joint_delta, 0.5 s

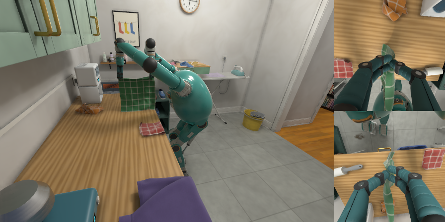R joints 153 23 -62 77 123 -103 -4, 316 150 1152, -2 8 -100, -21 97 9, 0, tips 0 -8 145, 12 4 146, -12 3 147. L joints 151 64 -91 74 -65 106 -34, 549 201 1150, 10 2 -99, 22 -98 0, 0, tips 0 9 145, 12 -2 147, -12 -4 146. Torso joints 376. Base. Camera 257 1335 1433, -5 -89 -44, -100 4 3

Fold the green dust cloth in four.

R460563486609499527519501t500520490i500486493m500484491 L491464478519510449538500t500481490i500516492m500514493 T499 B500500500
